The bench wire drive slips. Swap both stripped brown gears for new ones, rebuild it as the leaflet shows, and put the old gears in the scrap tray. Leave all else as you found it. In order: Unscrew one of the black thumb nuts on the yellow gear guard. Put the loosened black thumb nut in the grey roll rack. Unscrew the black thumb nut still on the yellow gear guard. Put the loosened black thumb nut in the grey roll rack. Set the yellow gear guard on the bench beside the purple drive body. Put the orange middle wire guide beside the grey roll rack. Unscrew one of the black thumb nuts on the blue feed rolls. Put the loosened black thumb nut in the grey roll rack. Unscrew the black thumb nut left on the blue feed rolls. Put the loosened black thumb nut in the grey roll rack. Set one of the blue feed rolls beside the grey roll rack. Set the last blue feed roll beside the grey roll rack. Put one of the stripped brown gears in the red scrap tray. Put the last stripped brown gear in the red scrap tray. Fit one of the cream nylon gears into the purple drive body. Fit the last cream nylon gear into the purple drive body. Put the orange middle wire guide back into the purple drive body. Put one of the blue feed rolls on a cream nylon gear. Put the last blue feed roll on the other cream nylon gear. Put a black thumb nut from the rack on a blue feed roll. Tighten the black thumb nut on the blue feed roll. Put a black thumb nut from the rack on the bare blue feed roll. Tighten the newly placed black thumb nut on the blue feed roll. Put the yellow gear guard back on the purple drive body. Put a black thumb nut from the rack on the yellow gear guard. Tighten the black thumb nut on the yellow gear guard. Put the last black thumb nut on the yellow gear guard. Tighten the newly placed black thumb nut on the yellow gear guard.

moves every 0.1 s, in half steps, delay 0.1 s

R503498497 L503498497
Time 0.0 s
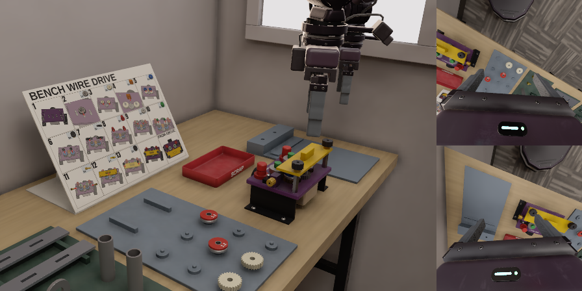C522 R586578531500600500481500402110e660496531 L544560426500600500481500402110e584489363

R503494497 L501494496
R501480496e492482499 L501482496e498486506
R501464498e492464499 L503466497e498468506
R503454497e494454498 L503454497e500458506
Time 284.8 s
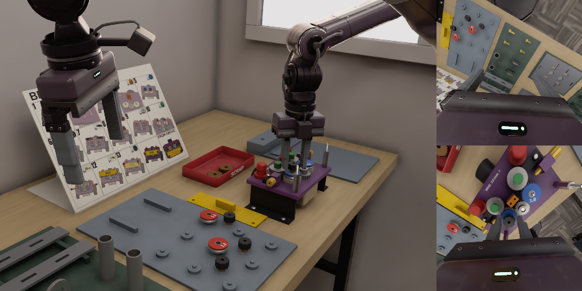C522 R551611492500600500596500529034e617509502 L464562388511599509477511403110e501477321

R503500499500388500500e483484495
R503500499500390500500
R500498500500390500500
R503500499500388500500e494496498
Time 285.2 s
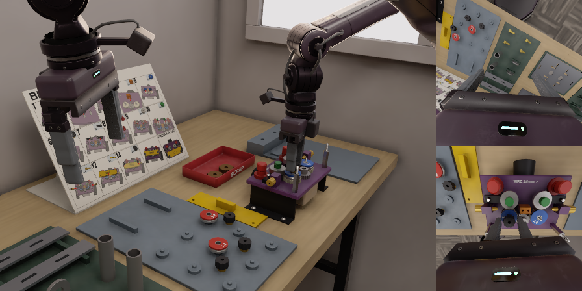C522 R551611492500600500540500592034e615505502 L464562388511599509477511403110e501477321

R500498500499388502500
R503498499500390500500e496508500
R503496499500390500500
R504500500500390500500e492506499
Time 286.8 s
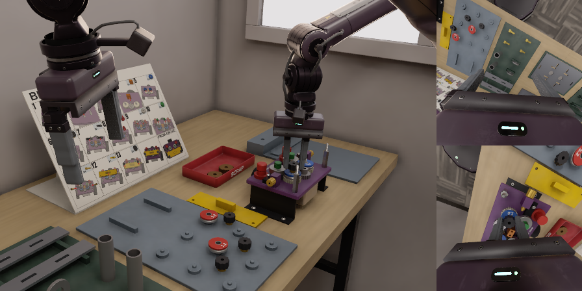C522 R551611492500600500401500513025e614502501 L464562388511599509477511403110e501477321

R503498499500592500500
R503498499500608500500
R503500497500612500500e500514500
R503500497500610500500
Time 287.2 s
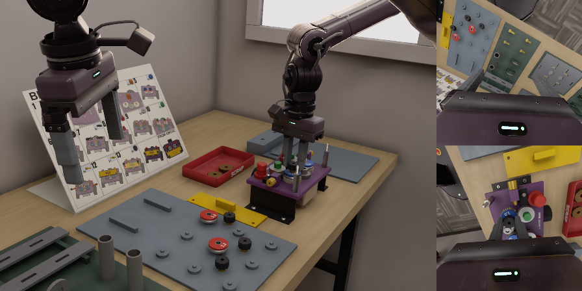C522 R551611492500600500433500574025e616506502 L464562388511599509477511403110e501477321

R503500497500610500500
R503500497500612500500
R503500497500612500500
R503500497500610500500
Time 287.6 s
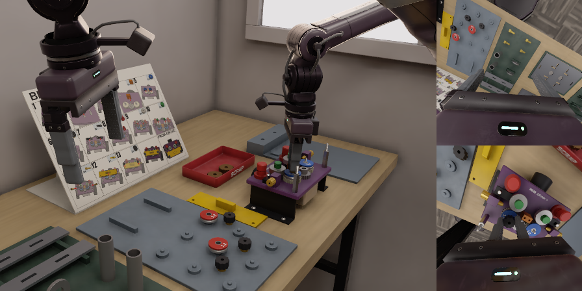C522 R551611492500600500512500599025e617509502 L464562388511599509477511403110e501477321

R505498498500610500500e498512499
R503498497500612500500
R503498497500612500500
R503498497500610500500
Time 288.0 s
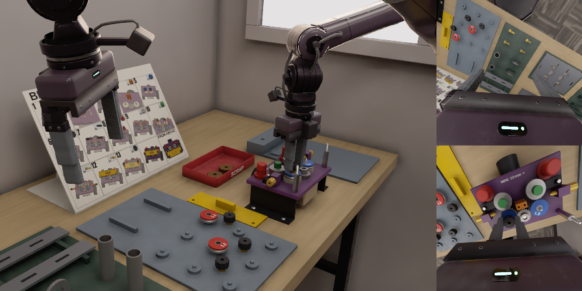C522 R551611492500600500589500546025e619514503 L464562388511599509477511403110e501477321

R503498497500610500500
R503498499500612500500e492510499
R503498499500612500500
R503498499500612500500
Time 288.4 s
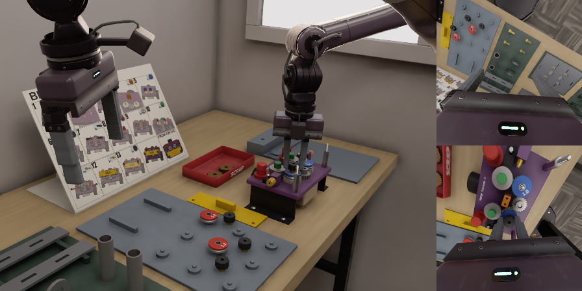C522 R551611492500600500593500463024e619517503 L464562388511599509477511403110e501477321

R503498499500610500500
R505498498500610500500e498506499
R505498498500612500500e494494500
R505498498500612500500
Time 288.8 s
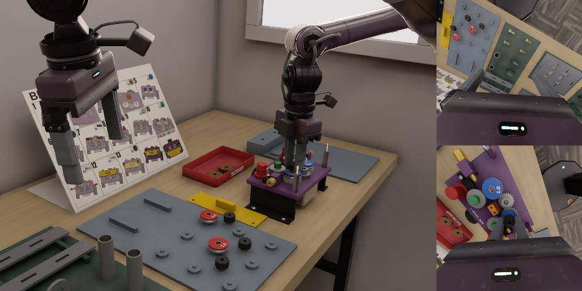C522 R551611492500600500532500405024e620518503 L464562388511599509477511403110e501477321

R505498498500610500500e498506499
R505498498500610500500e494494500
R503498497500610500500
R503498497500612500500e498504499
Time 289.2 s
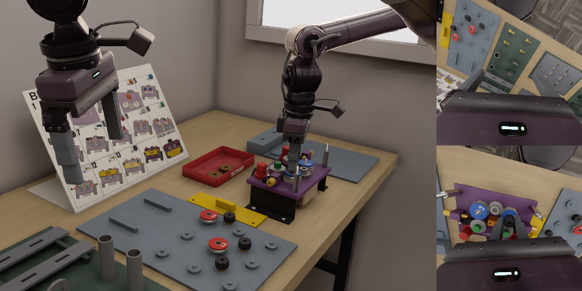C522 R551611492500600500459500409024e620518503 L464562388511599509477511403110e501477321

R503498497500604500500
R503498497500562500500
R503498497500520500500
hold
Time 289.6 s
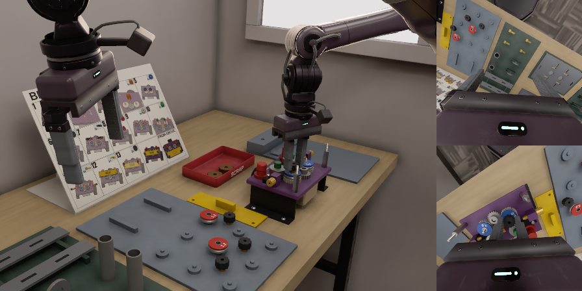C522 R551611492500600500415500448024e620519502 L464562388511599509477511403110e501477321

R503498497500500500500
hold
R503498497500498500515
R504498495500498500510
R504498495500496500500
R504498495500490500500
R504500495500480500500
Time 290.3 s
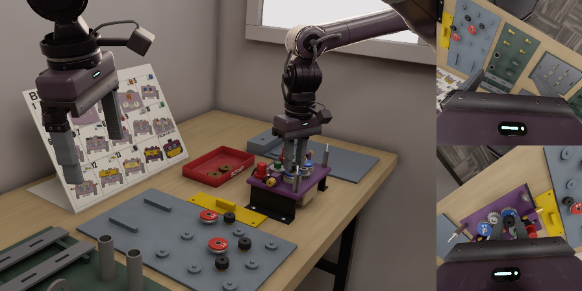C522 R551611492500600500415500447026e621519503 L464562388511599509477511403110e501477321

R501498498500446500500
R500498500500410500500
R500498500500396500500e487486499
R501498498500394500500
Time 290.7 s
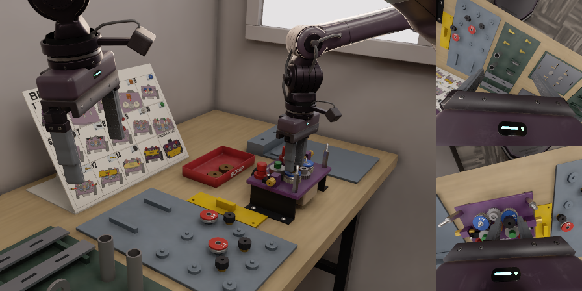C522 R551611492500600500451500413034e620518503 L464562388511599509477511403110e501477321

R501498498500394500500
R503498499500394500500e487486499
R503498499500394500500
R503498499500394500500
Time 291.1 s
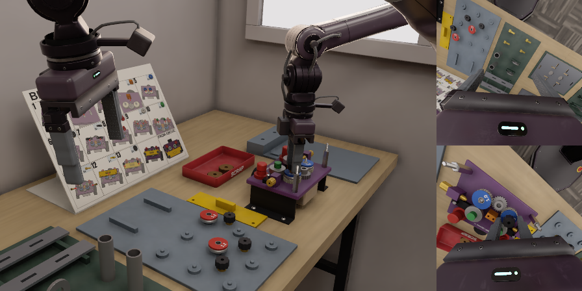C522 R551611492501600500531500405034e619515503 L464562388511599509477511403110e501477321

R503498499500394500500e488482497
R503498499500394500500
R503498499499394502500
R503500499499394502500
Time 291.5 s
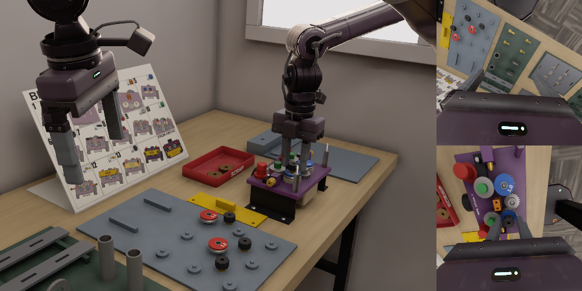C522 R551611492501600500586499449034e618512502 L464562388511599509477511403110e501477321

R503500499500394500500
R501498498502394501500e484478496
R501498498502394501500
R500496500500394500500
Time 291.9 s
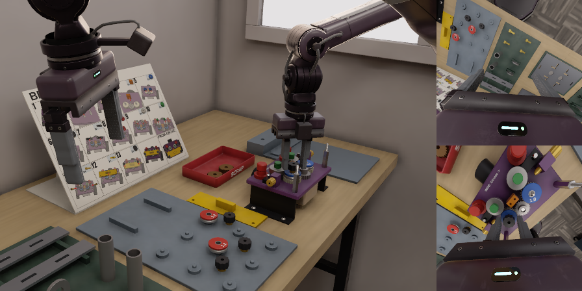C522 R551611492500600500596500528034e617508502 L464562388511599509477511403110e501477321

R503498499500394500500
R503498499500402500500
R504500500500440500500
R502498501500480500500
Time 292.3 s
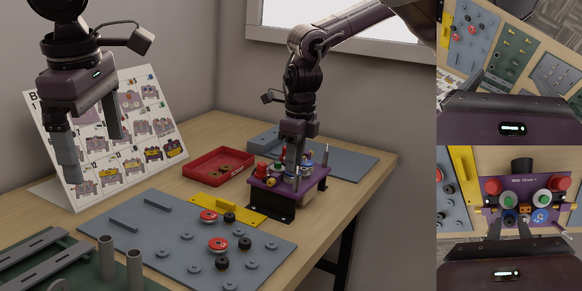C522 R551611492500600500547500588034e615505502 L464562388511599509477511403110e501477321

R503498499
hold
R503500499499500502486
R501500498499502502500
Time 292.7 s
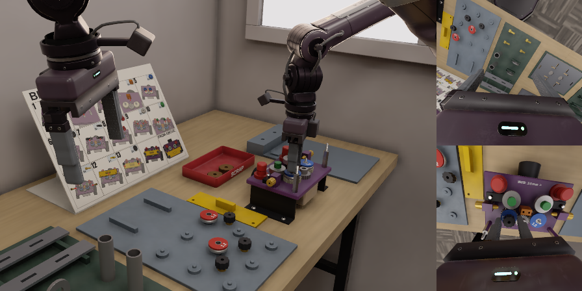C522 R551611492500600500539500592034e615505501 L464562388511599509477511403110e501477321

R501500498500504500500
R501498498500508500500
R503498499500518500500
R503498499500550500500e494504500
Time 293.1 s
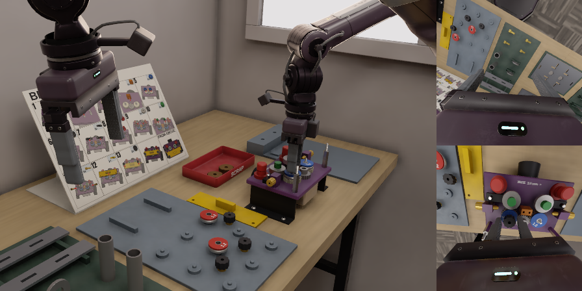C522 R551611492500600500542500591028e616505502 L464562388511599509477511403110e501477321

R503498499500584500500
R501500498500600500500
R501500498500602500500
R501500498500602500500e497512501
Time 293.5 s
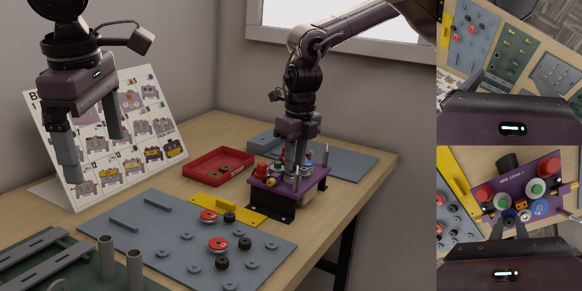C522 R551611492500600500584500555025e616508502 L464562388511599509477511403110e501477321

R501498498500602500500
R501500498500602500500
R501500498500602500500
R503500499500602500500
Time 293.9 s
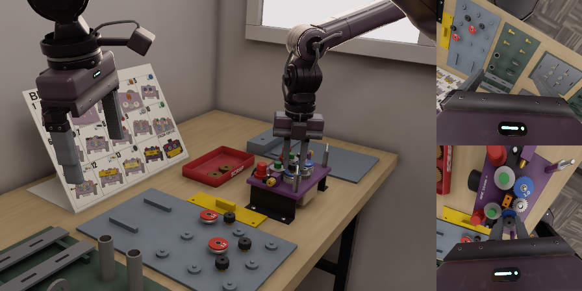C522 R551611492500600500598500479025e617511502 L464562388511599509477511403110e501476321

R503500499500598500500e496510500
R503500499500574500500
R503500499500550500500
R503500499500540500500
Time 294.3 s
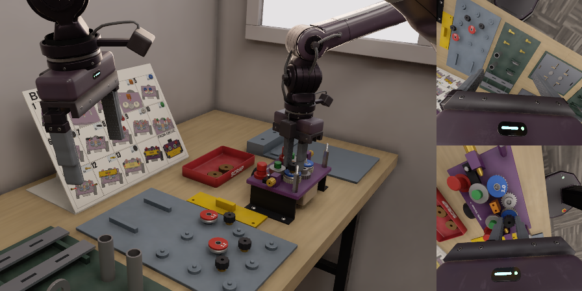C522 R551611492500600500562500421025e618514502 L464562388511599509477511403110e501477321

R503500499500536500500
R504500500500526500500
R504500500500516500500
R504500500500514500500
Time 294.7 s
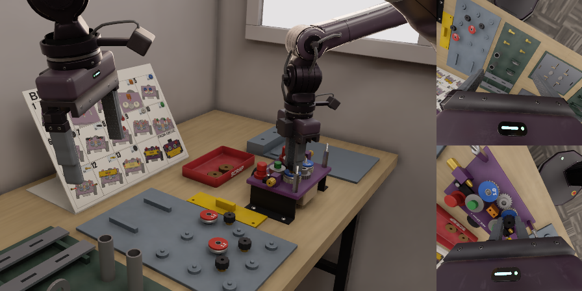C522 R551611492500600500539500408025e619515503 L464562388511599509477511403110e501477321

R504500500500514500500
R504500500500514500500
R504500500500514500500
R503498499500498500500
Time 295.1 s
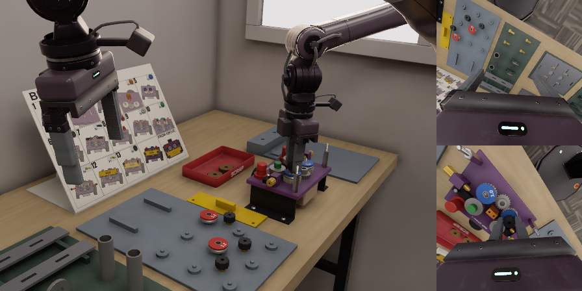C522 R551611492500600500530500405025e619515503 L464562388511599509477511403110e501477321

hold
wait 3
R503498499500500500514
R503498499500500500511
hold
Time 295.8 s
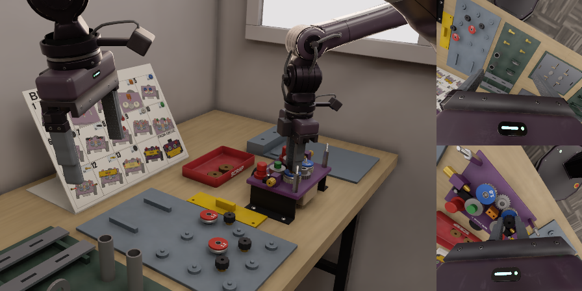C522 R551611492500600500531500405025e619515503 L464562388511599509477511403110e501477321

hold
hold
R503486499
R501470498500498500500
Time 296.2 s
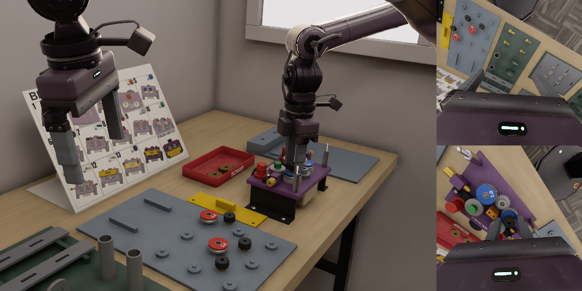C522 R551611492500600500531500405036e619515503 L464562388511599509477511403110e501477321

R490464494500484500500
R474466483500466500500e465464495
R450476469500440500500e434448487
R428484458500416500500e411456475
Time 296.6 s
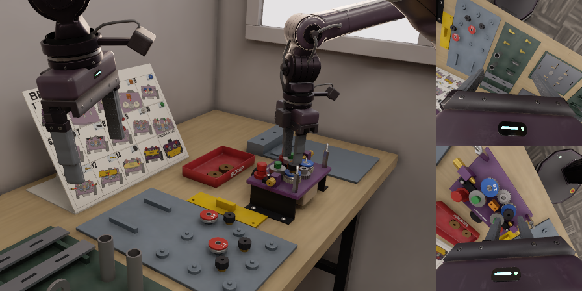C522 R548605490500600500543500410036e617511502 L464562388511599509477511403110e501477321

R422490452500406500500
R427494451500402500500
R431506451500402500500
R433518452499404502500
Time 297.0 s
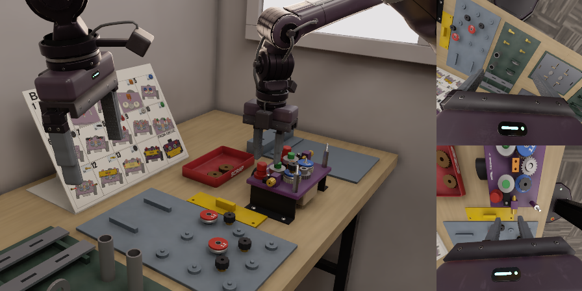C522 R531602481501600500591499459036e598504496 L463562388511599509477511403110e501477321

R439534454499404502500
R445550459499402502500
R459566468499402502500
R476576480501406503500
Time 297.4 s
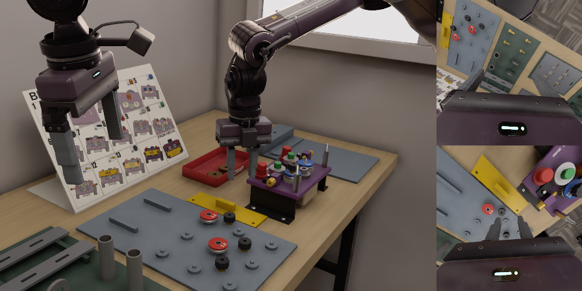C522 R517610470501600499595499532036e581506486 L464562388511599509477511403110e501477321

R492564488501422503500
R501544496499446502500e486532486
R506526500499472502500
R506514500
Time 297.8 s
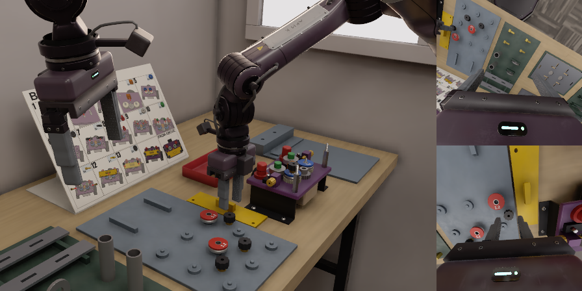C522 R513624467501600500560500580036e574512480 L463562388511599509477512403110e501477321

R504506500
R504502501500500500500
R504500501
hold
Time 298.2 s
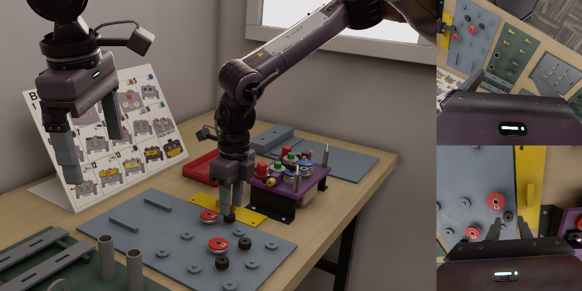C522 R514626467500600500557500582036e574514480 L464562388511599509477512403110e501477321

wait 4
R504498501
hold
hold
R501508498
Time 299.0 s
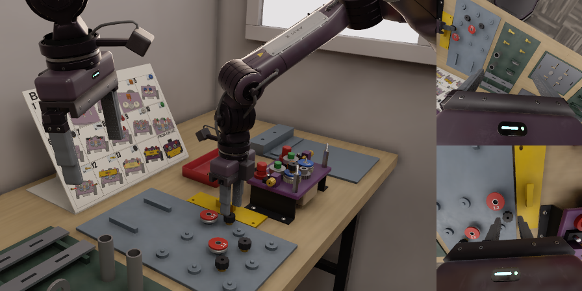C522 R514627467500600500557500582036e575514480 L464562388511599509477512403110e501477321

R500516496
R500520494
R501520496
R503512499
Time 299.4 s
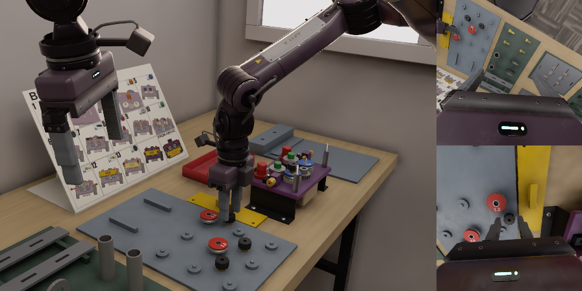C522 R513631467500600500557500582036e573517478 L463562388511599509477512403110e501477321

R504504501
Re501510498
hold
hold
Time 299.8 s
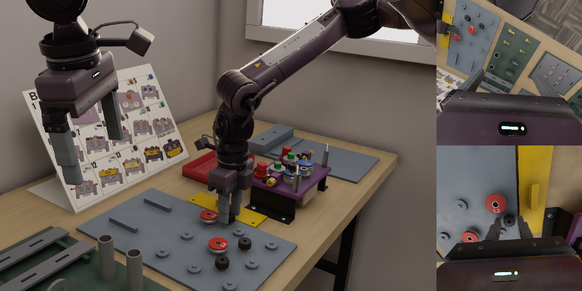C522 R513632467500600500557500582036e574518478 L464562388511599509477512403110e501477321

R503498499502500501484
hold
hold
hold
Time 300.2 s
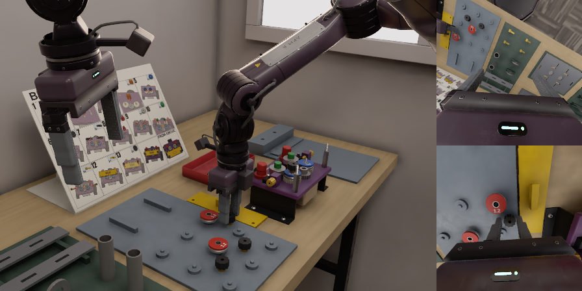C522 R513632466500600500557500582026e573518478 L464562388511599509477512403110e501477321

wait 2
R504496501
R504482501
R504462500
R508434501500494500500
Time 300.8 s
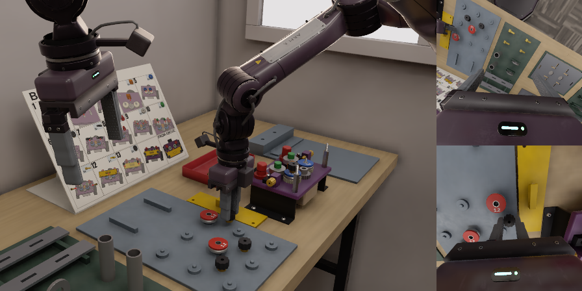C522 R513629467500600501557500582024e574517479 L463562388511599509477512403110e501477321

R515410506500484500500
R529404518498458499500
R544414535498434499500
R563440553500416500500e557450536
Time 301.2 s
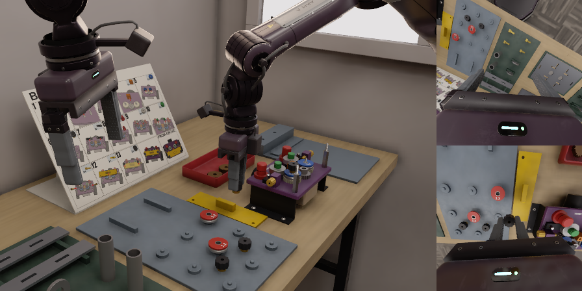C522 R517610469499600500536500593024e579504484 L464562388511599509477512403110e501477321

R578466563501406498500e574482547
R592484571501402498500e589504553
R599492576500402500500e591496543
R600498579500402500500
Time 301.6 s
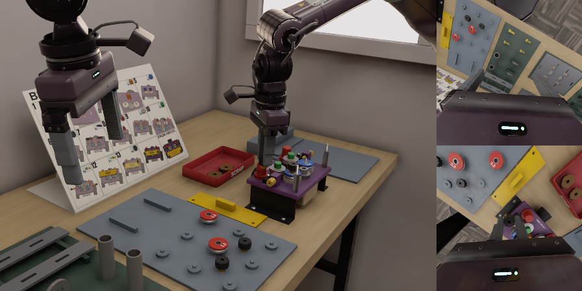C522 R535603484499600500466499594024e597498495 L464562388511599509477512403110e501477321

R599502576500402500500
R588504570501404498500e580516521
R574504562501410498500e576540520
R557508546501434498500e554528511
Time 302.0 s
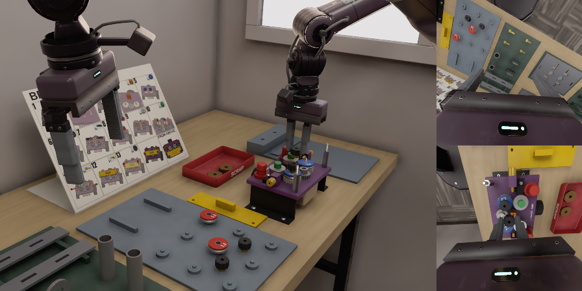C522 R555604501499600500411499546024e619497501 L464562388511599509477512403110e501477321

R536506529500458500500
R514504512500478500500
R504504501501494498500
R501504498
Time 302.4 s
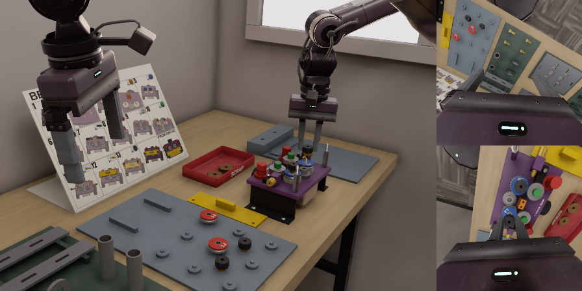C522 R562605507499600500402500520024e628500502 L464562388511599509477511403110e501477322

R503504499
hold
hold
hold
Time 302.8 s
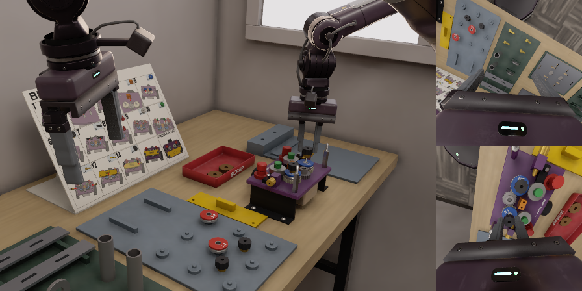C522 R562606507500600500402500520024e627501502 L464562388511599509477511403110e501477321

hold
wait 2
R500498496
hold
hold
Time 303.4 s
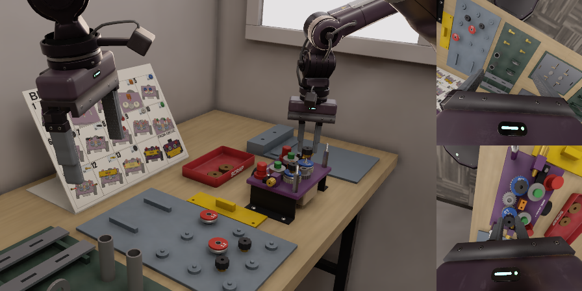C522 R561606506500600500402500520024e627501502 L464562388511599509477511403110e501477321

hold
R501500498
R503504499
R503508499
R502508501
R502506501
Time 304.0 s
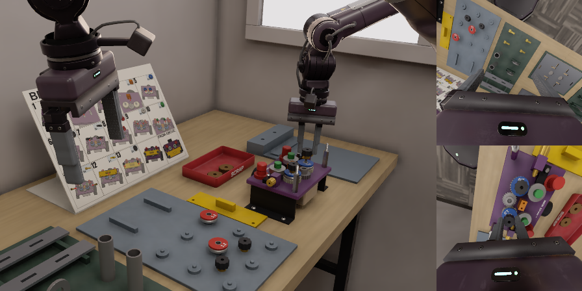C522 R561608506500600500402500520024e626501502 L464562388511599509477511403110e501477321

R503506499
R501506498
R498506499
R498504499
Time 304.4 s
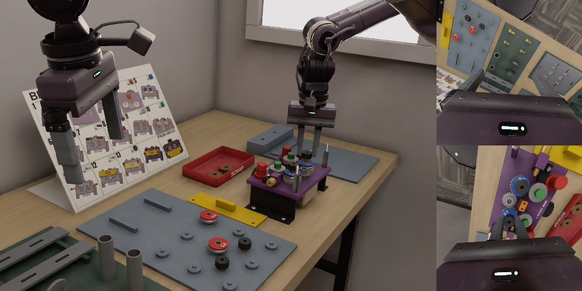C522 R561610507500600500402500520024e625502502 L464562388511599509477511403110e501477321

hold
R500500500
hold
hold
R500500500501548503500
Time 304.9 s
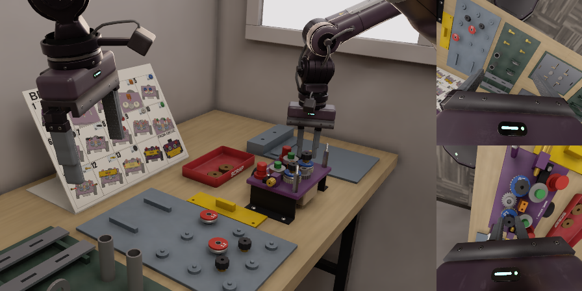C522 R561610507500600500402500520024e625502502 L464562388511599509477511403110e501477322

R500500500501598503500e509532504
R501500498500614500500
R501502498500616500500
R500502500502616501500
